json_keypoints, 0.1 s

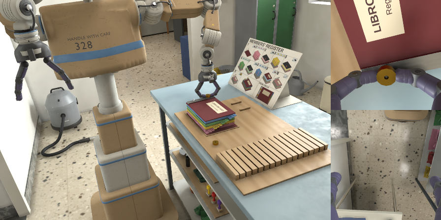R 470 -216 394, 0 0 -100, 0 100 0, 126, tips 0 -74 146, 0 74 147. L 184 476 80, 0 0 -100, -21 -98 0, 18, tips 0 18 129, 0 -16 130. Base. Camera 1310 -108 679, -85 26 -46, 34 93 -10
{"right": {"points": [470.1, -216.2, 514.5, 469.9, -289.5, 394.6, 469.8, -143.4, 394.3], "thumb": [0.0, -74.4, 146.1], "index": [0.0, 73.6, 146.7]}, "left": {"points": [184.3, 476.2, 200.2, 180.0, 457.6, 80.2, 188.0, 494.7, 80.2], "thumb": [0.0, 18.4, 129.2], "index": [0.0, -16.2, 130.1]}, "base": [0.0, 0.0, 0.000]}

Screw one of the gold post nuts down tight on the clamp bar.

{"right": {"points": [470.1, -216.5, 514.5, 469.9, -289.7, 394.7, 469.8, -143.6, 394.4]}, "left": {"points": [184.9, 476.1, 200.6, 182.2, 464.6, 80.6, 186.9, 487.2, 80.6], "thumb": [0.0, 14.4, 127.2], "index": [0.0, -8.2, 127.1]}, "base": [-0.1, 0.0, 0.000]}
